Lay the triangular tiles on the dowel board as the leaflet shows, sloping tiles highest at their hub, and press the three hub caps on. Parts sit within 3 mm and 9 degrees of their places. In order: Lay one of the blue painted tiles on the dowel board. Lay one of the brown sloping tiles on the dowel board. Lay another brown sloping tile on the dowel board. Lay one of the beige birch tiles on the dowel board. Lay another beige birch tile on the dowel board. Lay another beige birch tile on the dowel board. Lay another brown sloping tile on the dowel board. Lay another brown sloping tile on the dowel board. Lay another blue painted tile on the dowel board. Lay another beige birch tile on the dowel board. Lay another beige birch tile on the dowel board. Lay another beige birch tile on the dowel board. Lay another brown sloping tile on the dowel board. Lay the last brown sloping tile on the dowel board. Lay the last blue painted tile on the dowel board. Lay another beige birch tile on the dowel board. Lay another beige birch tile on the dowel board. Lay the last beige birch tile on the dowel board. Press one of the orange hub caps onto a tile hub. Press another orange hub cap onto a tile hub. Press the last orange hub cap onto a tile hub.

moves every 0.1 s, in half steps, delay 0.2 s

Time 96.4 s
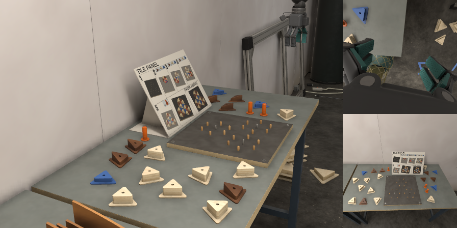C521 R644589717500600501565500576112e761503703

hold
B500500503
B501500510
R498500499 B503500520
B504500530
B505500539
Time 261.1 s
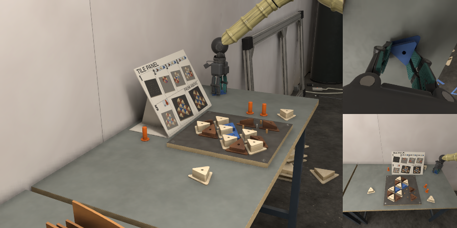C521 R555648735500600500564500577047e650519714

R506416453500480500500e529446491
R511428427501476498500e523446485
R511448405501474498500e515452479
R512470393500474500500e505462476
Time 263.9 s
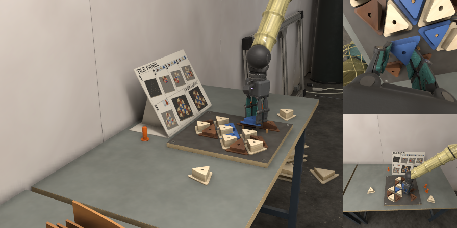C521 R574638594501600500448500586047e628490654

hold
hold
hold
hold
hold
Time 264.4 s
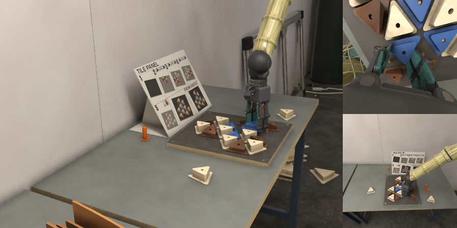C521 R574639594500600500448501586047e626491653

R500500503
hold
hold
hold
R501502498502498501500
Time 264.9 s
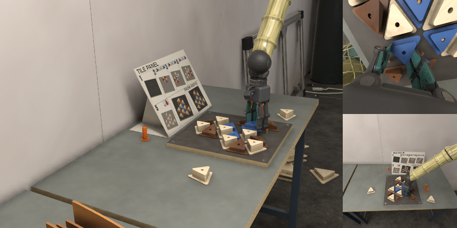C521 R574639594500600499448501586047e626492654

R503506500
R503512500500498500500
R500516500e491514506
R500516500
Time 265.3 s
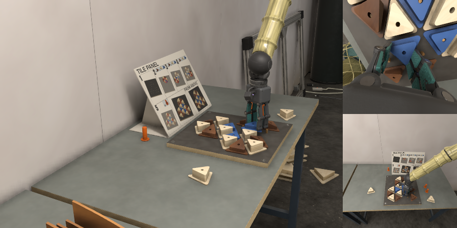C521 R575641594500600500447500585047e626492653

R500516500
R501516498
R501514498
hold
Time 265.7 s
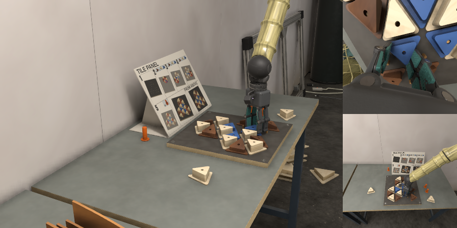C521 R574645594500600500447500585047e624494652

hold
R500500500500500500510
R500500500500500500506
hold
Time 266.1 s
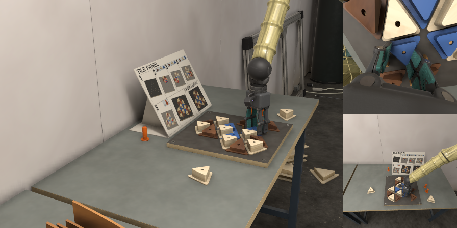C521 R574646594500600500447500585049e623495652

hold
hold
hold
R500476500
R496450495500500500513
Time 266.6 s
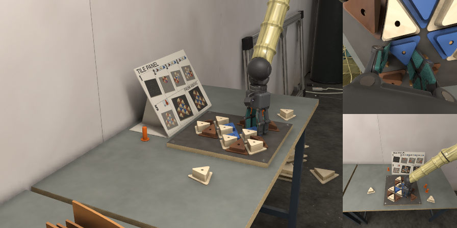C521 R574646594500600500447500585053e623495652

R483436473500504500500
R464440450500508500500e504488483
R449460430501510498500e484506464
R441480421501510498500
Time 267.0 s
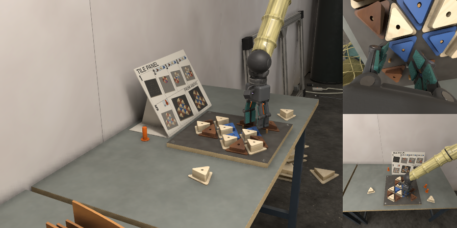C521 R572635591500600500449500586066e627490651

R439492417500510500500
R438498414500510500500
R438500414499508502500e464536433
R437502416499508502500e468540435
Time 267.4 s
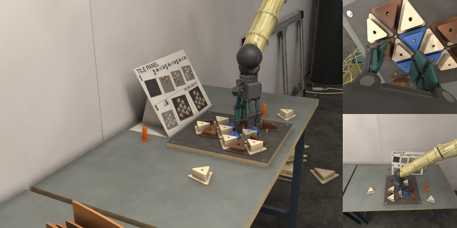C521 R557630571501600500457500590066e620495637

R439502417499510502500e470540432
R439500417499510502500e472542429
R438500414499510502500e473546427
R437502416502510501500e475550425
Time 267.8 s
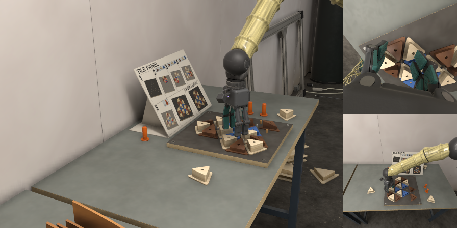C521 R543630552501600500463501593066e613504622

R437502416500510503500e477554425
R437504416499508502500
R439510417499510502500
R439516420500510503500
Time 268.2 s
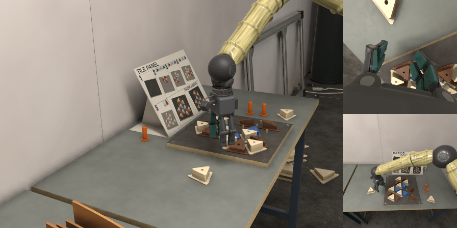C521 R529631533501600500470500595066e607517605

R449532430500508503500
R461544445500506503500
R474544467499504502500
R488536486
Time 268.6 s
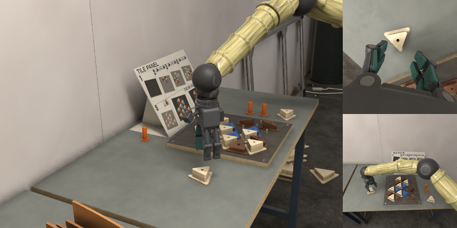C521 R518637518501600500476500597066e604535588

R496520499500502503500
hold
hold
hold
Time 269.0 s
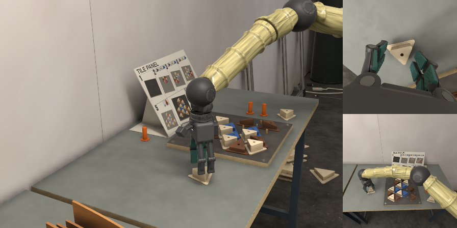C521 R516642516501600500477500597066e604540586

R502514501500498500500
R502524501
R502522501
R500514500
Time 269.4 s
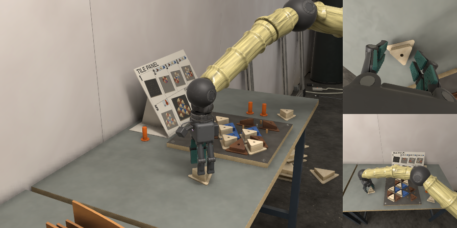C521 R517644516500600500477500597066e603541585

hold
R501502498
R500500500499500502468
hold
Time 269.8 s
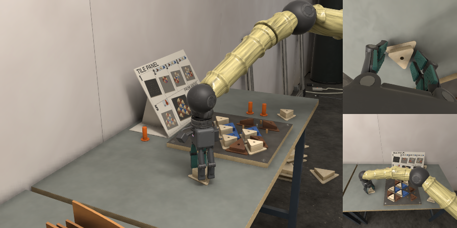C521 R517646516500600500477500597066e603542585

R500498500500500500500
hold
hold
hold
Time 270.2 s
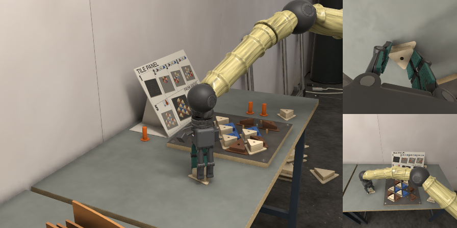C521 R517646516500600500477500597047e603542585

R502476501500502500500e500486510
R504450505500506500500
R514426518500512500500
R528420532500516500500
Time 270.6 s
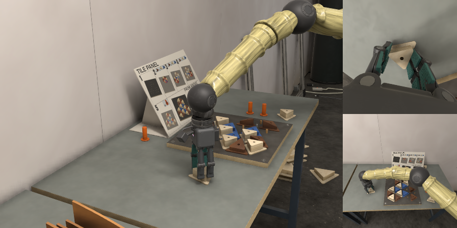C521 R517643516500600500478500598047e604538587

R543428550500518500500
R557450565500520497500
R563470574500520497500e525416569
R566484576500518497500e526426567
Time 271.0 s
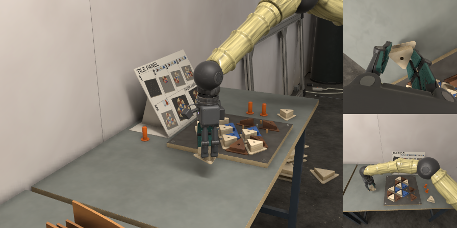C521 R524628525499600500490500600047e608517597

R568494578501518498500e528434561
R569498576501520498500
R569500576501520498500
R568498578502518497500
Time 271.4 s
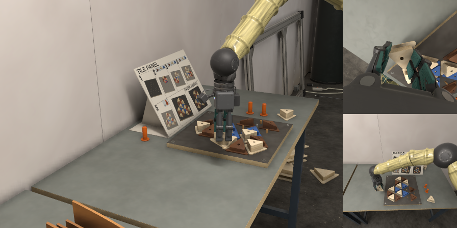C521 R540625543499600499507501600047e615501611

R568498578502518497500
R568500578500520497500
R568500578501520498500e534454549
R568498578501518498500e536456545
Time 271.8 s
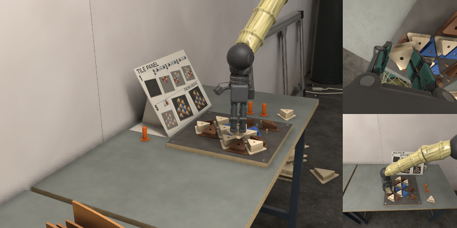C521 R553625558500600500519500598047e623489620

R566500576501518498500e539458538
R566502576501518498500
R567508575501518498500
R564516572501518498500
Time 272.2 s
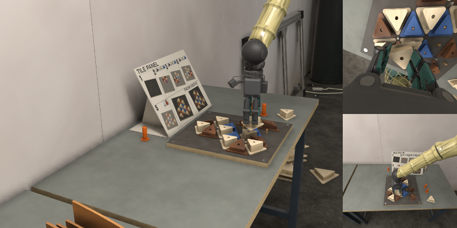C521 R568625575500600500533501594047e632479630

R555530561501518498500
R542540547500516500500
R526542529
R512534514501504498500e485514494
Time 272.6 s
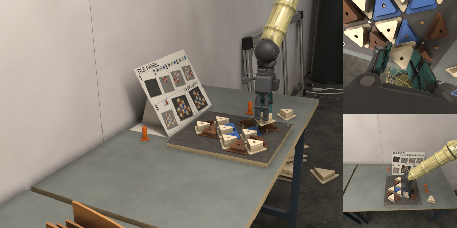C521 R582632591500600499547501588047e636475632

R504518505e488510496
R500504500e496504499
hold
hold
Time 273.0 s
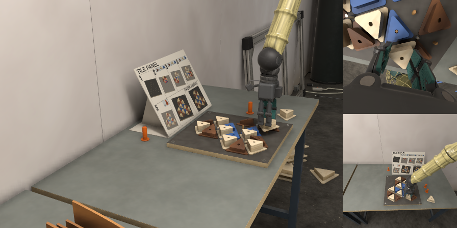C521 R583636593501600500548500588047e634477632

R500500500
hold
R500502500
R500504500500498500500
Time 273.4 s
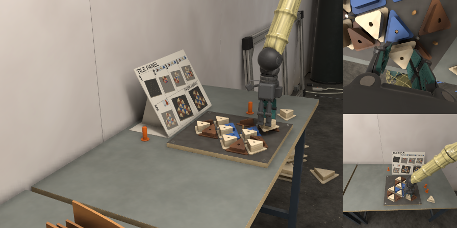C521 R583636593501600500548500588047e634477632

R499508502
R500512500500498500500
R500516500
R500518500
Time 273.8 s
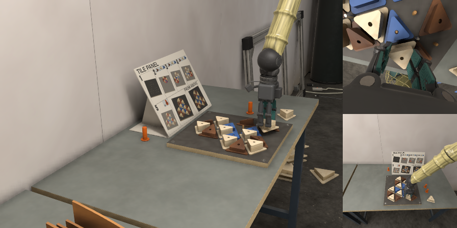C521 R583638593501600500547500588047e633478631

R500518500
R500514500
R500508500
R500504500
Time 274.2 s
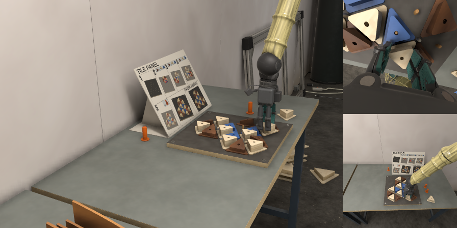C521 R583642593501600500547500588047e631481630

hold
hold
R500504500500500500510
R500504500500500500506
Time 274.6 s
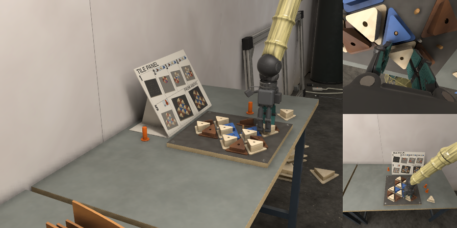C521 R583642593500600500547500588047e630481629

hold
hold
R501498498
hold
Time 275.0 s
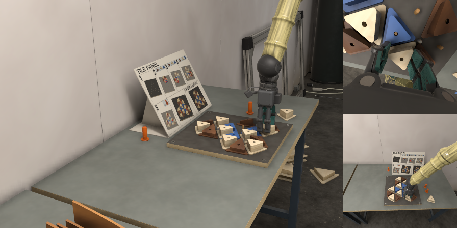C521 R583643593500600500547500588053e630481629

hold
hold
R502476501
R505452506500498500513e530472526
R523446533500494500500e544464548
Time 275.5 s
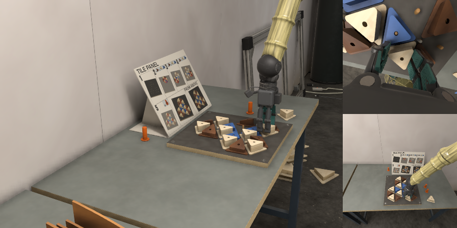C521 R583641593500600500547500588053e632480630

R540454561500492500500e551462563
R550470578500492500500e550466568
R554484583500492500500e545474564
R557494582500492500500e543480560
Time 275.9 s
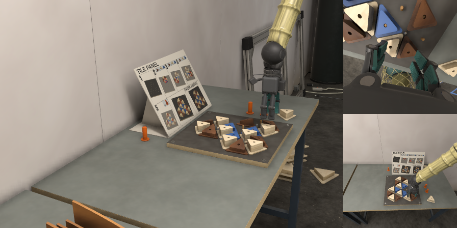C521 R591631605500600499542501591066e642472642

R557498582501490498500e543484557
R556500584501490498500e541488556
R556502584501492498500e541488556
R556508584503492500500e537492551
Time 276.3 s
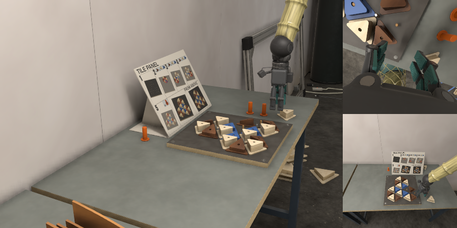C521 R605630626500600499535501594066e652468656

R554516580503492500500e529498542
R546530570500492500500e509506529
R535540554500492500500e489512509
R521542532e471516492
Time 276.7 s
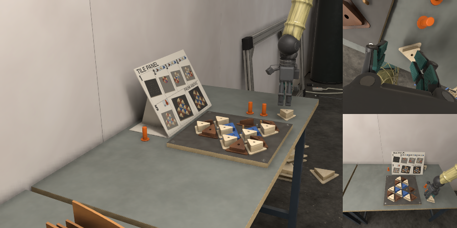C521 R616635642500600498529502596066e658468667

R510534514503498500500e467514481
R503518502
hold
hold
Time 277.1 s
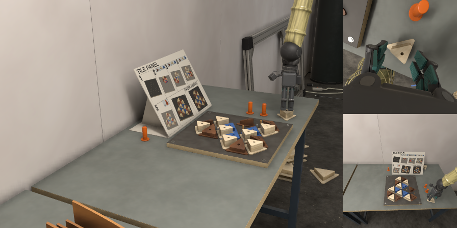C521 R618642645500600499528501596066e653471665

hold
R499514502
R499528502
R500526500
